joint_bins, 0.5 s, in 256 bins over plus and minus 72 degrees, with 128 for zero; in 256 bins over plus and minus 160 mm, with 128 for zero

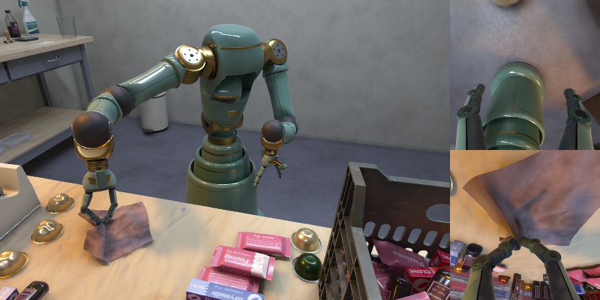R joints 57 71 -30 65 69 -78 -104, 455 -528 782, 36 -12 -93, 4 99 -11, 0, tips 0 -12 96, 0 -2 96. L joints 39 1 -49 99 23 -116 146, 355 -39 643, 0 0 -100, 0 -100 0, 83, tips 0 50 96, 0 -49 97. Torso joints 199. Camera 932 -548 1165, -75 45 -48, 51 86 1

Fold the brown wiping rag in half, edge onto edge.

127 132 122 140 126 130 138 0 128 128 128 128 128 128 128 128 128 128 128 128 128 255 128 128 128 128 128 128 128
